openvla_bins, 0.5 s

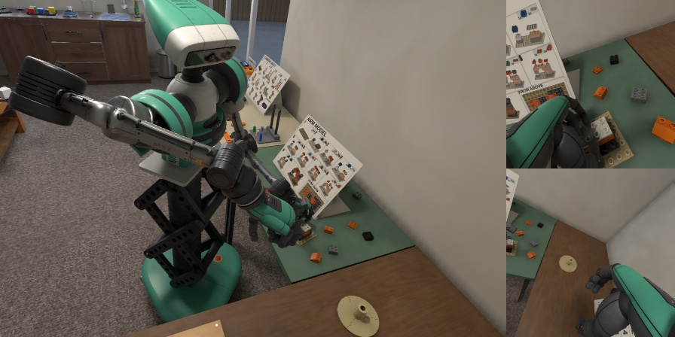R 38 149 626, -11 79 61, 99 10 5, 50, tips 15 14 124, 24 79 125, 7 79 125, -10 41 66, -21 39 59. L 190 220 1131, 4 92 40, -80 26 -53, 15, tips 18 -25 107, 17 -67 107, 6 -45 64, -10 -42 57, -22 -42 52. Base. Camera 884, 11 -79 -60

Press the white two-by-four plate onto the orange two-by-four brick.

128 128 128 128 128 128 133 128 128 128 128 128 128 128 128 128 128 128 128 128 128 128 129 129 128 128 128 128 2 128 128 128 129 128 129 128 128 128 128 128 128 128 128 128 128 128 128
